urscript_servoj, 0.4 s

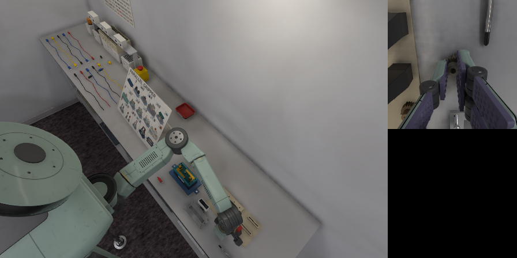R joints 1 103 93 109 79 83 -13, 492 -392 26, 0 0 -100, -99 12 0, 10. Torso joints 611. Base. Camera 232 -424 1094, 45 39 -81, 68 -73 3
servoj([0.0197, 1.7990, 1.6239, 1.9034, 1.3732, 1.4462, -0.2185])
rq_move(234)
set_torso([0.611])
set_base([0.000, 0.000, 0.0000])

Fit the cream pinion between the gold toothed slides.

servoj([0.0156, 1.8215, 1.5932, 1.8972, 1.3421, 1.4689, -0.2122])
rq_move(255)
set_base([0.000, 0.000, 0.0001])
